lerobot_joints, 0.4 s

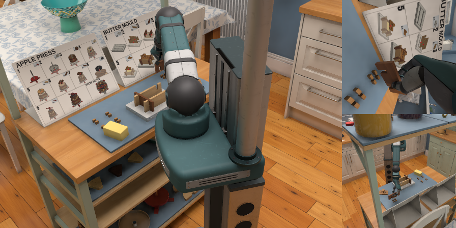R joints 95 67 64 0 -49, -25 -768 104, -48 -30 -83, 52 -85 0, 5, tips 15 34 124, 21 54 126, 4 55 125. Torso joints 706. Base. Camera 271 851 961, -16 -80 -59, -97 22 -4
{"j1.pos": 95.2, "j2.pos": 66.9, "j3.pos": 64.0, "j4.pos": 0.3, "j5.pos": -48.6, "grip.pos": 5, "thumb_x.pos": 14.8, "thumb_y.pos": 34.3, "thumb_z.pos": 124.1, "index_x.pos": 20.8, "index_y.pos": 53.8, "index_z.pos": 125.8, "middle_x.pos": 4.2, "middle_y.pos": 54.7, "middle_z.pos": 125.2, "t1.pos": 706.2, "forward.pos": 0.0, "left.pos": 0.0, "turn_left.pos": 0.0}

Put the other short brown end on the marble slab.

{"j1.pos": 95.3, "j2.pos": 62.8, "j3.pos": 65.9, "j4.pos": 2.7, "j5.pos": -48.6, "grip.pos": 0, "thumb_x.pos": 17.0, "thumb_y.pos": 50.4, "thumb_z.pos": 118.4, "index_x.pos": 19.9, "index_y.pos": 41.1, "index_z.pos": 120.7, "middle_x.pos": 4.7, "middle_y.pos": 50.9, "middle_z.pos": 123.2, "t1.pos": 706.2, "forward.pos": 0.0, "left.pos": 0.0, "turn_left.pos": 0.0}
